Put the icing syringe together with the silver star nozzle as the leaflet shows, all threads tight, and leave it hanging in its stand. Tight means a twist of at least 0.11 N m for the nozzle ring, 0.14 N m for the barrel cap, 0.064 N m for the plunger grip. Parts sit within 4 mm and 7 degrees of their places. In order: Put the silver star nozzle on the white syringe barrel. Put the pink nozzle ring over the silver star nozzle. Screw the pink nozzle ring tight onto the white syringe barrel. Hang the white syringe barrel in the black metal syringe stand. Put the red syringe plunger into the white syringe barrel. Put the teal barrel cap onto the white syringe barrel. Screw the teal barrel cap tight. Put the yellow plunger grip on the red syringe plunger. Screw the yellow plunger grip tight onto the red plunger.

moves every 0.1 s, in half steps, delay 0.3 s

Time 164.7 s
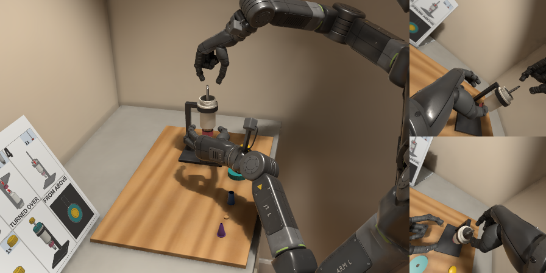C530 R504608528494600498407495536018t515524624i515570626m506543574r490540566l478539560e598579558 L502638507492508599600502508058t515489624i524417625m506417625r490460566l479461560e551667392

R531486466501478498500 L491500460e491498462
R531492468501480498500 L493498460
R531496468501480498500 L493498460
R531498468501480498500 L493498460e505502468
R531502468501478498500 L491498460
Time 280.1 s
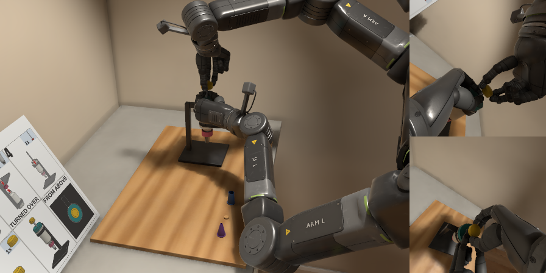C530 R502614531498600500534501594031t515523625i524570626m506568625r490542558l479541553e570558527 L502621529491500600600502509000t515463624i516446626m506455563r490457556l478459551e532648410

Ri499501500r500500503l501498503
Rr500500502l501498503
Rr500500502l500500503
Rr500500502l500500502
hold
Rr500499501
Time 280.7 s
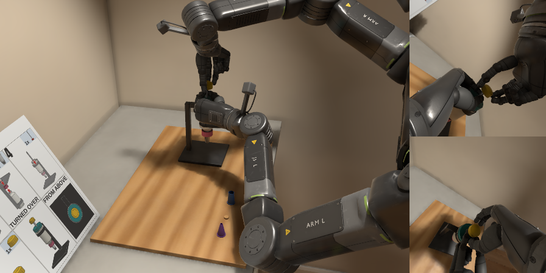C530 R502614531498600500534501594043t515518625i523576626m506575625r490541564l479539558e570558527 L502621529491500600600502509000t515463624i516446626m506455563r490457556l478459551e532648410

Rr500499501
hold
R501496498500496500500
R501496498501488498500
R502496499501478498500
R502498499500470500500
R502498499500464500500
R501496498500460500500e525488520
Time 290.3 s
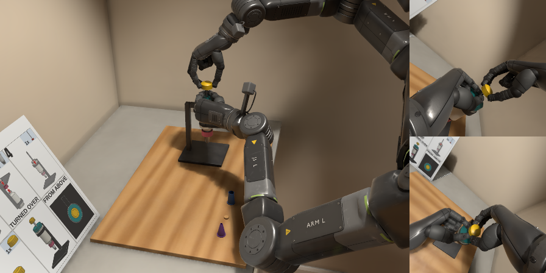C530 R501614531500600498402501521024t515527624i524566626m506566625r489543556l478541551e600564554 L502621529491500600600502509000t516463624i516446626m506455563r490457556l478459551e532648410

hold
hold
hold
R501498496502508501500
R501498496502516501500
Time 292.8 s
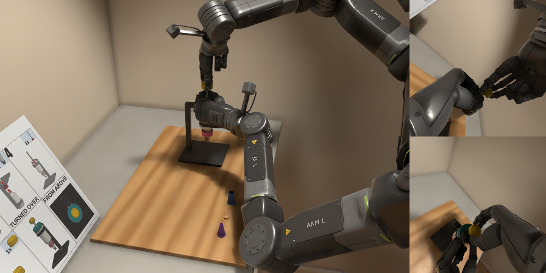C530 R502614531498600499503501600024t516527624i524566625m506566625r489543556l478541551e576554532 L502621529491500600600502509000t515463624i516447625m506455563r490457556l478459551e532648411

R502498499502530501500e478504477
R502498499501522498500
R502498499501512498500t500515496m500495499
hold
hold
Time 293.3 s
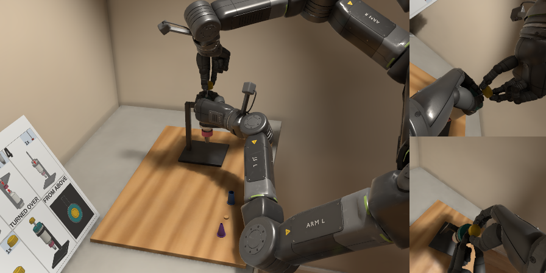C530 R502614531498600500532501595024t516527624i524566625m506566625r489543556l478541551e571556526 L502621529492499600600502508000t515463624i516447625m506455563r490457556l478459551e532648411

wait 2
Rt501511497i499494498m500496499
Rt500504500i500498500m500499500
Rt500499500i500501500m500501500
Rt500499500i500501500
Rt500499500i500502500m500502500
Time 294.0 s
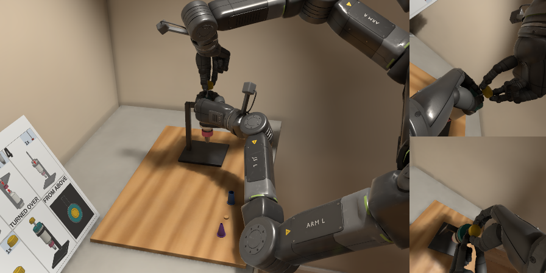C530 R502614531498600500534501594025t516526624i524566625m507566625r489543556l478541551e570556526 L502621529492500600600502508000t515463624i516447625m506455563r490457556l478459551e532648411

Rt500499500i500503500m500503500
Rt500495500i500506500m500506500r500499501l500499501
R501496496t499493499i500507500m500508500r500499504l500499504
Rl500499503
Rt500497500r500499507l501499506
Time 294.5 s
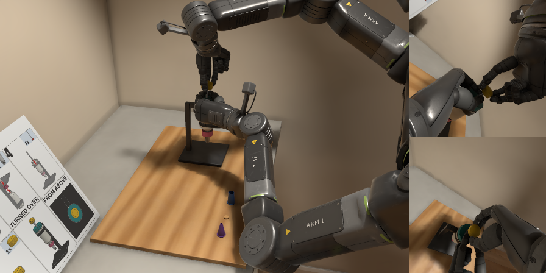C530 R503614531498600500534501594032t516523625i524570625m507570625r489542556l478541551e570556526 L502621529491500600600502509000t515463624i516447625m506455563r490457556l478459551e532648410

hold
Rt500501500r500499505l501499504
hold
hold
R501498498500492500500
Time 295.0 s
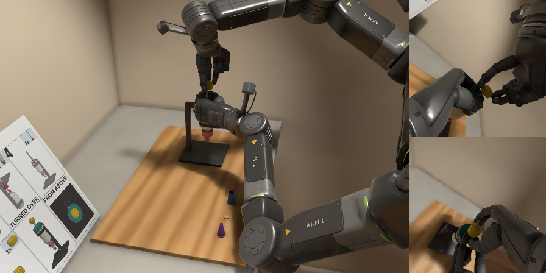C530 R502614531498600500534501594044t515517624i524576625m507576625r490541564l478539558e570556526 L502621529491500600600502509000t515463624i516447625m506455563r490457556l478459551e532648410

R501498498500484500500
R502496499500474500500
R503496497500466500500
R501496498500462500500
R501498498500460500500
R501498498500462500500 Lt503473487
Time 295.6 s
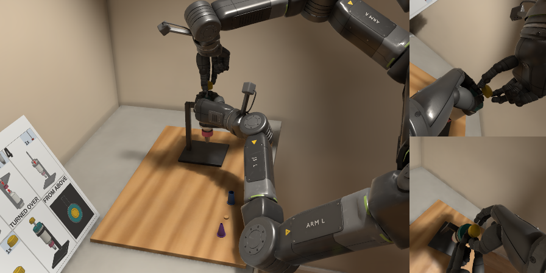C530 R502614531499600500521501598043t515518624i524576625m507576625r490540566l478539559e574555529 L502621529491500600600502509000t515463624i516447625m506455563r490457556l478459551e532648410

R501498498500462500500e525492520
R499496498500460500500
R501496498500460500500
R501496498500462500500
R501498498500462500500
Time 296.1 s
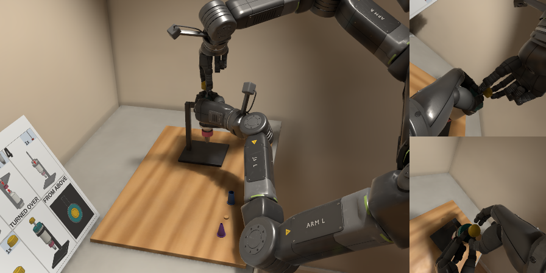C530 R502614531499600499486501599043t515518624i524576625m507576625r490540566l478539559e580553535 L502621529491500600600502509000t515463624i516447625m506455563r490457556l478459551e532648410

R501498498500462500500
R501498496500462500500
R501498496500462500500e525502520
R501498496500462500500
R501496498500462500500
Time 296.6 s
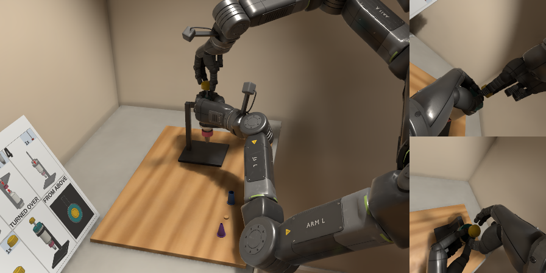C530 R502614531500600499453501588043t515518624i524576625m507576625r490540566l478539559e587555541 L502621529491500600600502509000t515463624i516447625m506455563r490457556l478459551e532648410

R501496498500460500500
R501498498500460500500
R501498498500462500500
R501498498500462500500
R501496498500462500500e519516518
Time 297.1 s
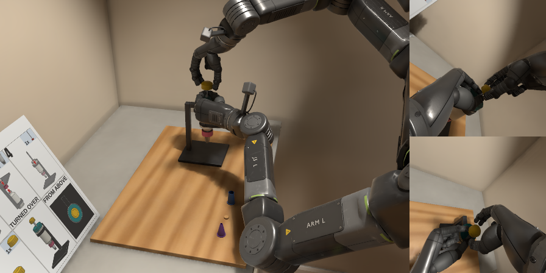C530 R501614531501600499425501566043t515518624i524576625m507576625r490540566l478539559e593557547 L502621529491500600600502509000t515463624i516447625m506455563r490457556l478459551e532648410

R502498499500462500500
R502498499499462502500
R501498498499462502500
R501498498500462500500e511516512
R501498496500462500500
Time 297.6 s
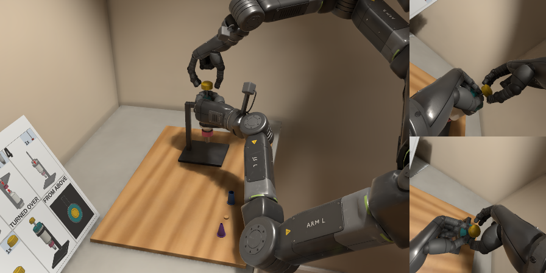C530 R501614531501600500407501537043t515518624i524576625m507576625r490540566l478539559e598562552 L502621529491500600600502509000t515463624i516447625m506455563r490457556l478459551e532648410

R501498496500460500500
R501496498500460500500
R501496498500462500500
R501498496498462499500
R501498496500462500500
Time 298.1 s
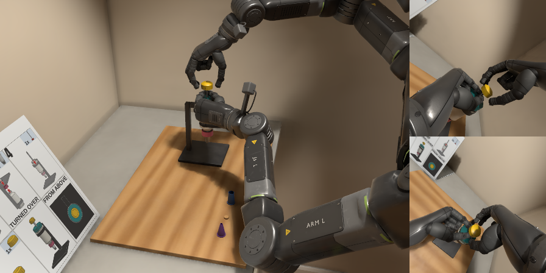C530 R501614531501600500400501502043t515518624i524576625m507576625r490540566l478539559e600567555 L502621529491500600600502509000t515463624i516447625m506455563r490457556l478459551e532648410

R501498498500460500500e491516502
R501498498500460500500
R501498496500462500500
R501498496500462500500
R499496498500460500500
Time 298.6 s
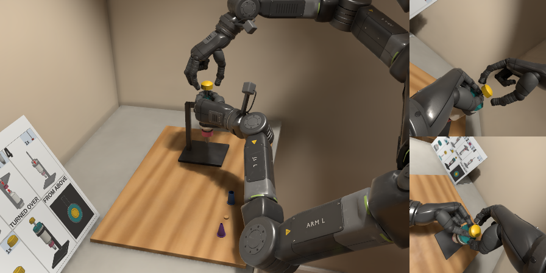C530 R501614531501600500405501468043t515518624i524576625m507576625r490540566l478539559e599572556 L502621529491500600600502509000t515463624i516447625m506455563r490457556l478459551e532648410

R499498498500460500500
R501498498500462500500
R501498496500462500500
R501498498500462500500
R501498496501460498500e468502480
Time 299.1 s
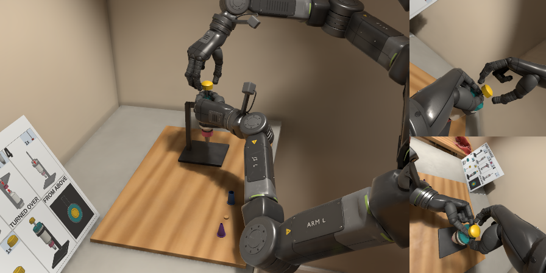C530 R501614530501600500422501437043t515518624i524576625m507576625r490540566l478539559e593576555 L502621529491500600600502509000t515463624i516447625m506455563r490457556l478459551e532648410

R502498499501462498500
R501496498500462500500
R501498498500462500500
R501496498500462500500
R501498496501468498500
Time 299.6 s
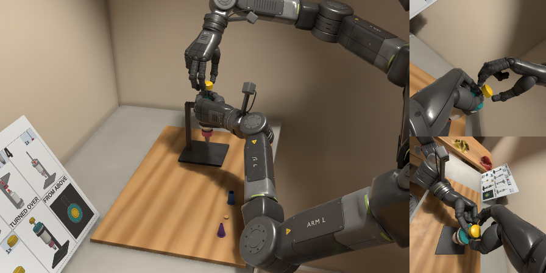C530 R501614530502600500448501414043t515518624i524576625m507576625r490540566l478539559e585578550 L502621529491500600600502509000t515463624i516447625m506455563r490457556l478459551e533648410

R501498496501476498500
R501498496500488500500
hold
hold
Rt500502500i500497500m500497500
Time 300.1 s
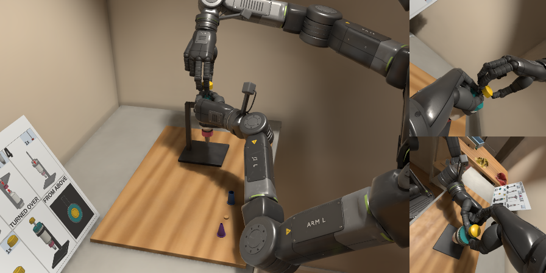C530 R501614530502600500474501403043t515518624i524576625m507576625r490540566l478539559e577579545 L502621529491500600600502509000t515463624i516447625m506455563r490457556l478459551e533648410

Rt500504500i500495500m500495500
Rt500504500i500495500m500495500
Rt500504500i500495500m500495500
Rt500504500i500495500m500495500
Ri500495500m500495500
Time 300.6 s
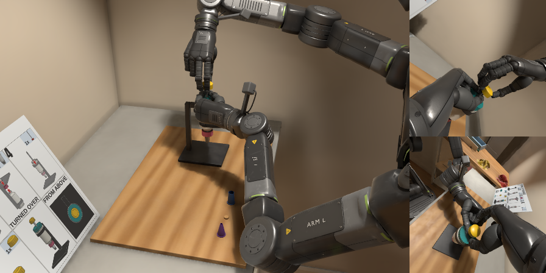C530 R501614530502600500474501403037t515521624i524572625m507572625r490540566l478539559e578579545 L502621529491500600600502509000t515463624i516447625m506455563r490457556l478459551e533648410

Rt500504500i500495500m500495500
Rt500501500i499500500m500494500
Rt500503499i499498499m500498499
Rt500509498i499495499m499497498r500500498l500500499
Rt500511498i499494499m499497498r500500497l501500497
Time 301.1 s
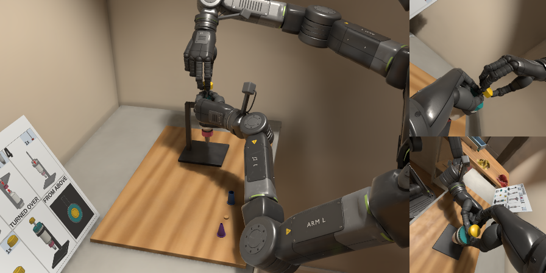C530 R501614530502600500474501403027t515524624i524567626m507565626r490540566l478539559e578579545 L502621529491500600600502509000t515463624i516447625m506455563r490457556l478459551e533648410

Rt500509498
Rt501510498i499494498m500495498r500500497l501501497
Rr500500497l501501497
hold
Rr500501497l500500498
R501496498500508500500
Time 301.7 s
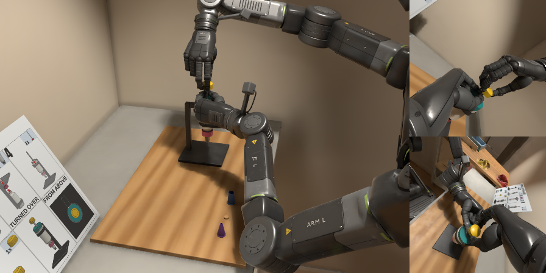C530 R501614530502600500474501403025t515526624i523566625m506565625r490540561l479540555e578579545 L502621529491500600600502509000t515463624i516447625m506455563r490457556l478459551e533648410

R501498498500516500500r500501497l500501498
R502498499500526500500
R503496497500534500500e534494525
R502496499500538500500r500501499l500501499
R501496498500540500500
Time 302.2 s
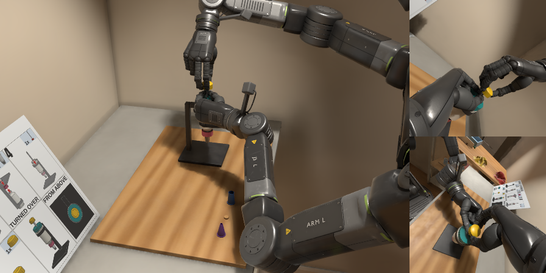C530 R501614530502600500464501407025t515526624i524566625m506565625r490541557l479541552e580579547 L502621529491500600600502509000t515463624i516447625m506455563r490457556l478459551e533648410

R501496498500540500500
R501498496499538502500m500496499r500501499
R501498496499538502500 Lt503474489
R503496497500540500500e529484513
R503496497500538500500
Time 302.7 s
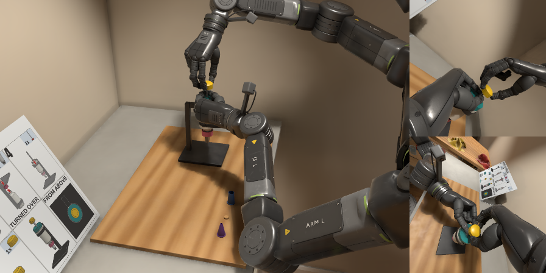C530 R501614530502600499434501425025t515526624i524566625m506565625r490542557l478542551e590578553 L502621529491500600600502509000t515463624i516447625m506455563r490457556l478459551e532648410

R501498496500538500500
R501498498500538500500
R501498498502540501500
R501498498502540501500
R501496496500538500500e513480500
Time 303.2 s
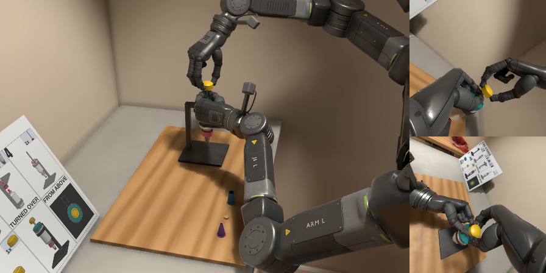C530 R501614531502600498412501452025t515526624i524566625m506565625r490543556l478542551e596574556 L502621529491500600600502509000t515463624i516447625m506455563r490457556l478459551e532648410

R501496496500538500500
R501496496500540500500
R501498496500540500500
R501496496500538500500e503472490
R501496496500538500500
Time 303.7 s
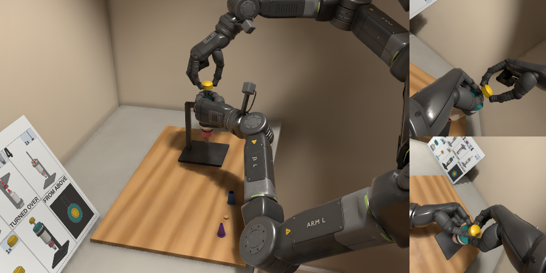C530 R501614531501600498401501485025t515526624i524566625m506565625r490543556l478542551e600569556 L502621529491500600600502509000t515463624i516447625m506455563r490457556l478459551e532648410

R501496496502538501500
R501496496502540501500
R501496496500540500500
R503496497500540500500t502511498i499494499m500495499
R503496497500538500500t502513497i499493499m500494498
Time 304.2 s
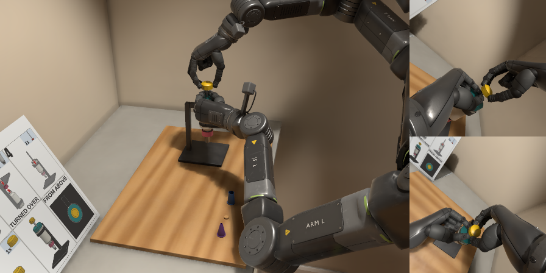C530 R501614531501600498402501520025t514526624i524566625m506565625r490543556l478542551e600563553 L502621529491500600600502509000t515463624i516447625m506455563r490457556l478459551e532648410

R501496496500538500500
R501498498500538500500t503514497i499492498e481478480
R501498498502538501500
R501498496502540501500
R501498496500540500500
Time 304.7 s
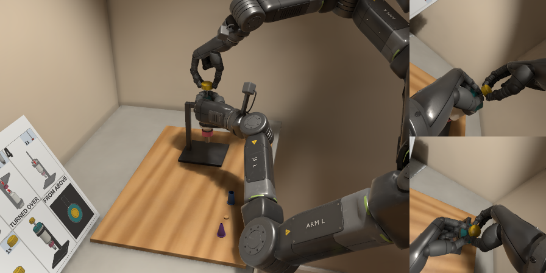C530 R501614531500600497415501552024t514526624i524566626m506565625r490543556l478542551e596558549 L502621529491500600600502509000t515463624i516447625m506455563r490457556l478459551e532648410

R501498498500538500500
R501498498501538498500
R501498496501538498500
R501498496500538500500e471486470
R501498496500540500500
